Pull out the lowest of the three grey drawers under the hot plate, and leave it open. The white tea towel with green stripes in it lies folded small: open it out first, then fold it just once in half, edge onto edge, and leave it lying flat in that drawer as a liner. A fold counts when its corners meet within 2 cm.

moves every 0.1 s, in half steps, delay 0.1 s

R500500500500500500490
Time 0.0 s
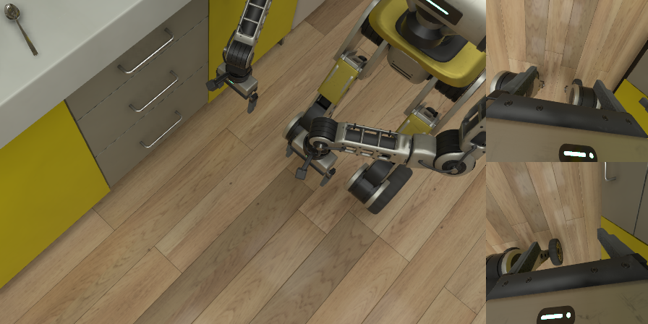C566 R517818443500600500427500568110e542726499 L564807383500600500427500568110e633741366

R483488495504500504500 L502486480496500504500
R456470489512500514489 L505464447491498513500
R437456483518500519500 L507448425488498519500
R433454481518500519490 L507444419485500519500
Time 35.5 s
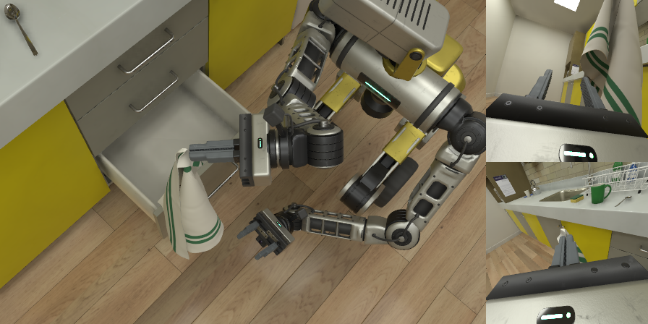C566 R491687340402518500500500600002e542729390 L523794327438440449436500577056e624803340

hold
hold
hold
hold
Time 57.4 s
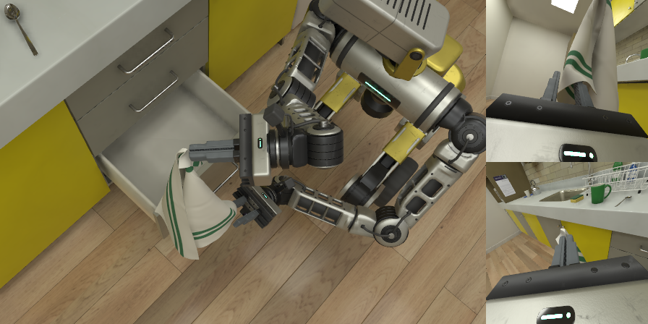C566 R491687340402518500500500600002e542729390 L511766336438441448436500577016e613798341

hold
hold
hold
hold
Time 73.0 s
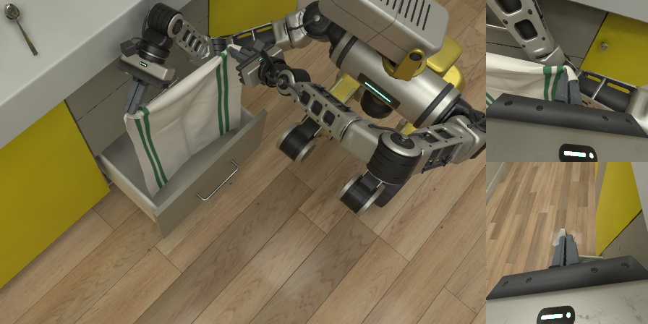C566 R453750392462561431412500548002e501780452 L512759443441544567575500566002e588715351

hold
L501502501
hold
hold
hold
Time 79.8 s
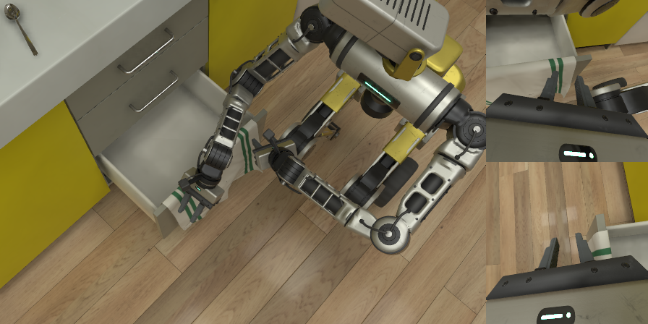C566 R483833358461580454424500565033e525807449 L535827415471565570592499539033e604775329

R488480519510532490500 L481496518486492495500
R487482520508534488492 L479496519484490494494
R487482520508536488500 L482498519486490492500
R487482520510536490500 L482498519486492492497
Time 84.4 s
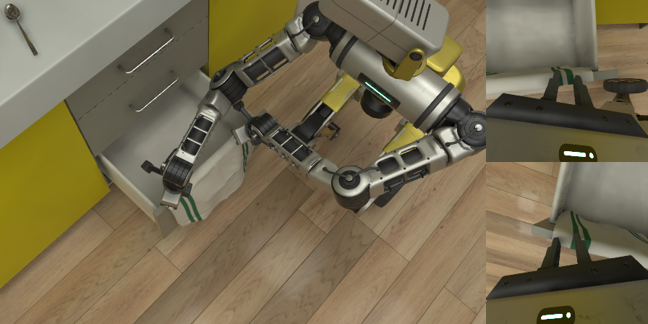C566 R472841373486599503523500597027e511790436 L523840427477589540587500550027e582768356

hold
R500508500500500500497
R500508500 L501502501500500500497
hold
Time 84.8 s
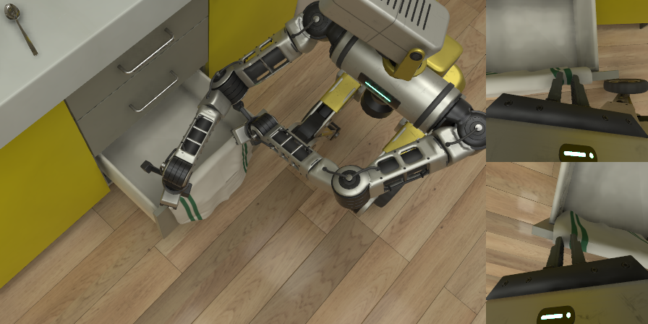C566 R472841373486599503523500597014e511790435 L523840427477589540587500550017e582768356

L501504501
R500508500499500499494 L501504501500500500494
R500506500
R500506500499500501495 L503504503500500497495
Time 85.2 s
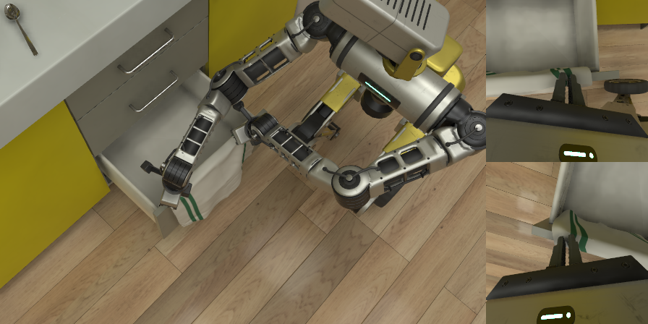C566 R472841373487599503523500597008e511790436 L522840427476589539586501550007e582768356

hold
R497508497 L505506507501502499500
hold
hold
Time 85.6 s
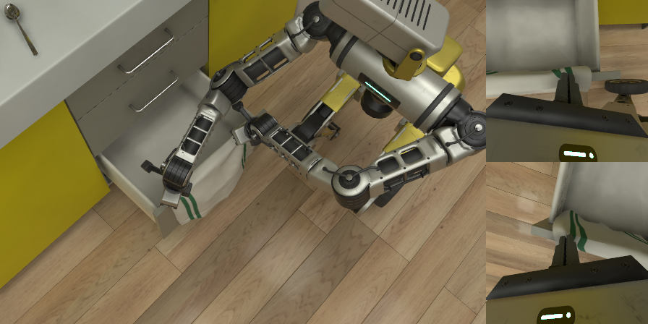C566 R472841373487599503523500597002e511790436 L522840427476589539586501550002e582768356

hold
R497496500 L505498507504502498500
R495486506 L503492506508502500500
R486484512 L499492510510502501500
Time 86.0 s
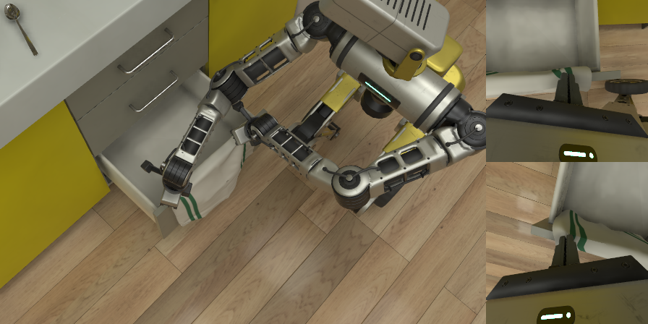C566 R472840374487599504523499597002e510790437 L522840426476589540587501550002e583769355

R478490518 L495494514510502501500
R475500521 L491500516509502503500
R478506518499500501510 L492504514507502501510
R481508515499500501506 L496504513504500501506
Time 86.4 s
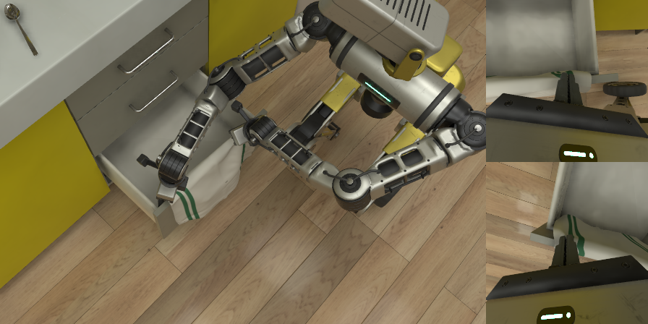C566 R469839377487599503523500597002e509790439 L520839428475586544587500550001e583770355

R486508512500500500505 L496504510503500500513
R493506507
hold
hold
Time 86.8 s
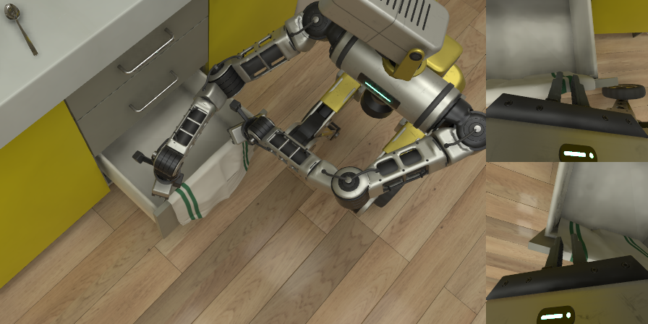C566 R466841380487599503523500597017e509789440 L520840430475585546587499549017e583772357

R501498499500500500509 L500500500500500500509
R503496497 L501496499
R504490493 L503492497497500500500
R511482485 L508484494494500497500
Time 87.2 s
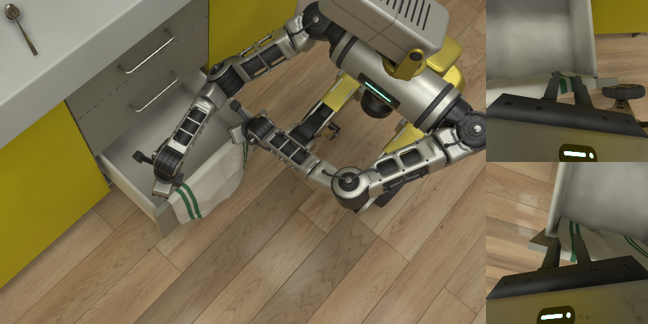C566 R466840379487599503523500597026e509789440 L520840430475585546587498549026e583772356

R518476478 L514480494493500496500
R526484472 L519484491491500495500
R529496469 L521492489491500495500
R521502481 L515498492
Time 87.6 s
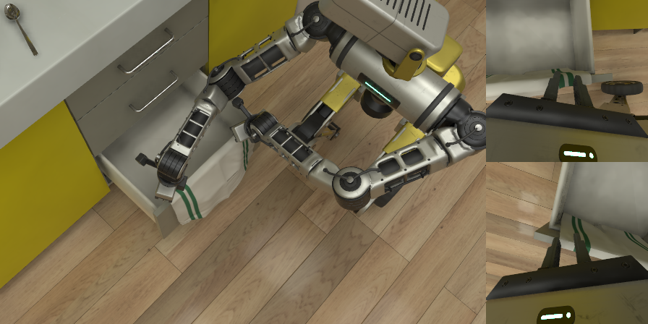C566 R470836375486599503523500597026e509789438 L522836428477588542587499549026e582768355

hold
hold
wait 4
L500500503
hold
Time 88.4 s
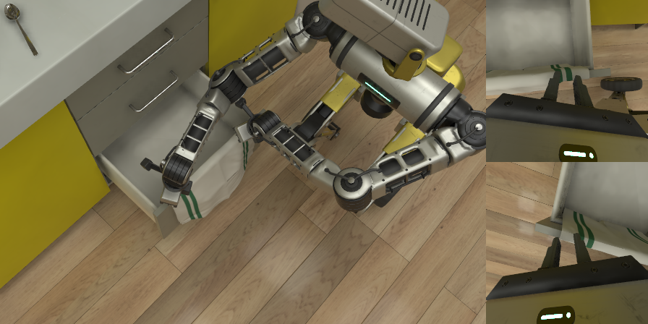C566 R472837373487599503523500597026e510789436 L524836427478589540587499549026e582766354

hold
hold
R507508510 L497508497499500501500
R515516516 L496514496
R512520514 L496520499499500501500
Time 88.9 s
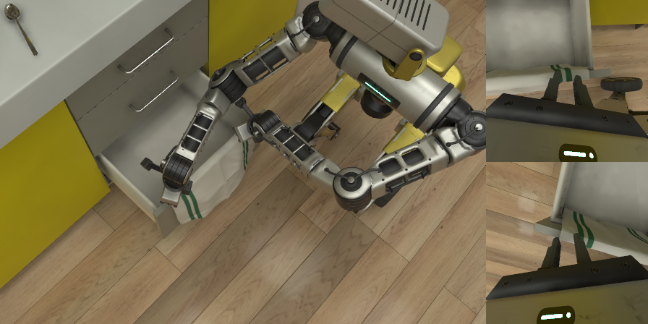C566 R473837373487599503523500597026e510790437 L524836427478589540587499549026e582767354

R503518506 L497518503
L500512503
L500504500
R501500499
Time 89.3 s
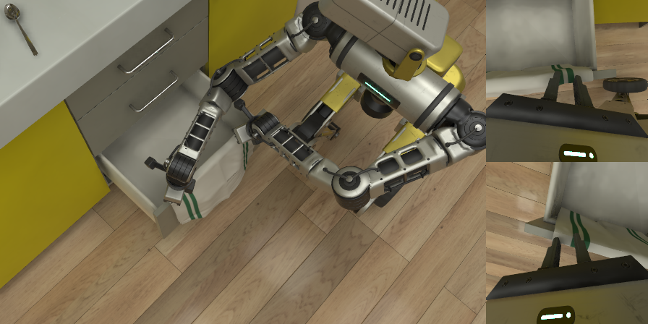C566 R474841375487599503523500597026e511792439 L524840428478589539587500549026e582769355

hold
hold
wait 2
L499500499
hold
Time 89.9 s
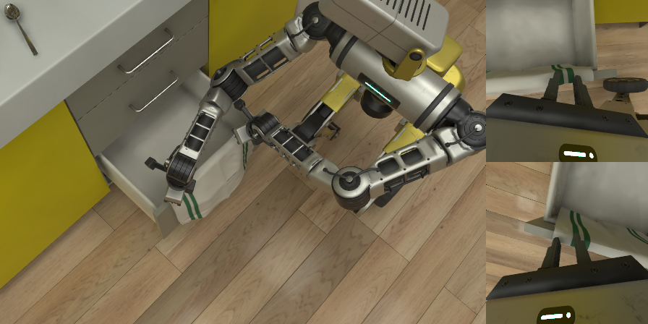C566 R474841375487599503523500597026e511792439 L523840427478589539587500549026e582769355

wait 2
R500502500
R499504501 L500502500
R499508501 L499504501
R499510501 L499506501
R499510501500500500490 L500506503500500500490
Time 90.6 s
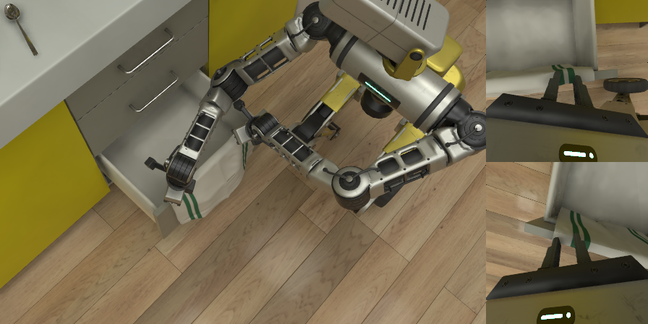C566 R474841375487599503523500597026e511792439 L523840427477589539587500549026e582769355

hold
hold
hold
R500508500499500501492 L501506501499500499492
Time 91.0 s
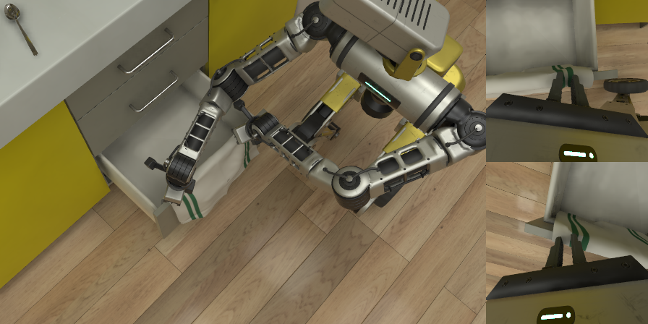C566 R474841375487599503523500597016e511792439 L523840428477589539587501549016e582769356

hold
R500508500500500500500
hold
R500510500500500500495 L500506500500500500495
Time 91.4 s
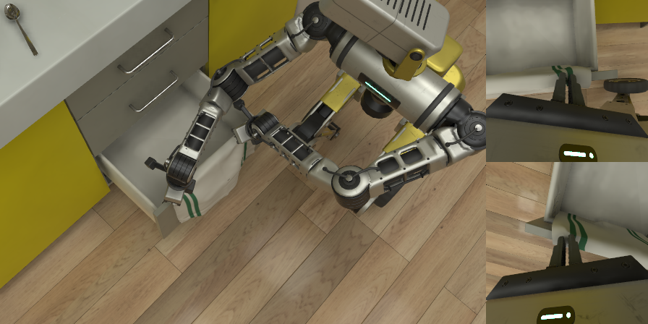C566 R474841375486599503523500597007e511792439 L523840428477589539587501550007e582769356

hold
R500508500
hold
hold
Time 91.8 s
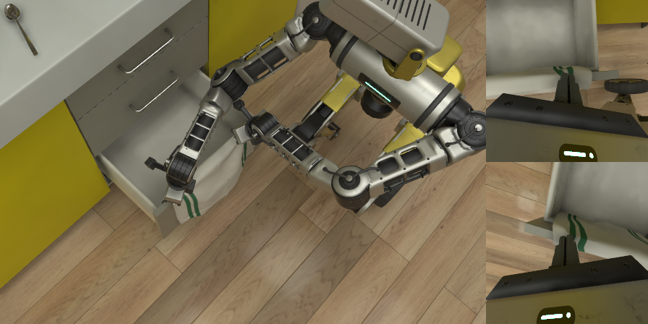C566 R474841375486599503523500597002e511792439 L523840427477589539587501550002e582769356

hold
R499494504
R497488509
R488488513500500500500
R481496518
R478504521
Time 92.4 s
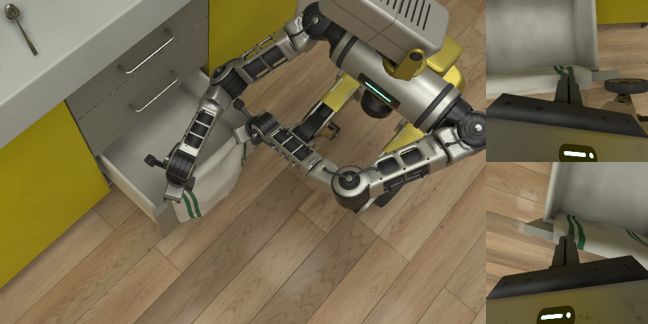C566 R473839377487599503522500597002e511792440 L523840427477589539587501550002e582769356

R481510518
R488510510
hold
hold
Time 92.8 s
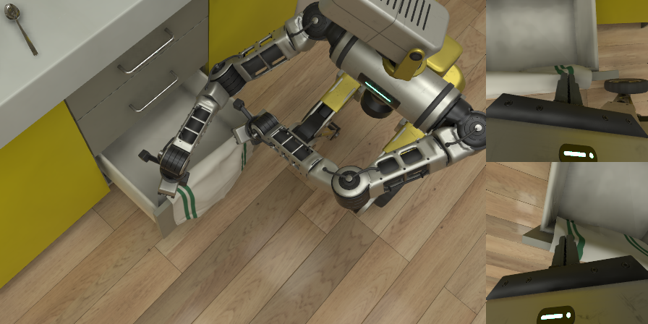C566 R470840381487599503523500597002e510792443 L523840427477589539587501550002e582769356

R499500499500500500525
hold
hold
hold
